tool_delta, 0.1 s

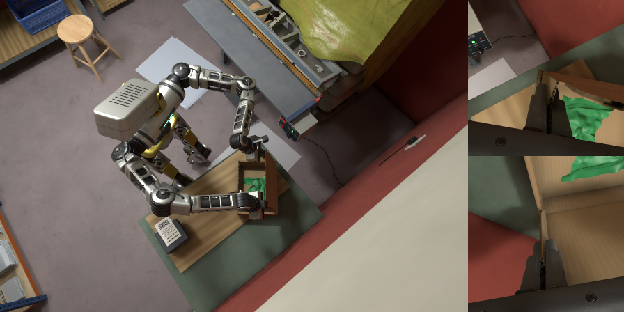R 141 1208 173, 53 85 0, -3 2 100, 2. L 145 1208 419, 62 79 -2, -5 1 -100, 2. Base. Camera 2233, 0 95 33, 100 0 0

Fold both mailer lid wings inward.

R507504501502495513502 L494504500504505488502
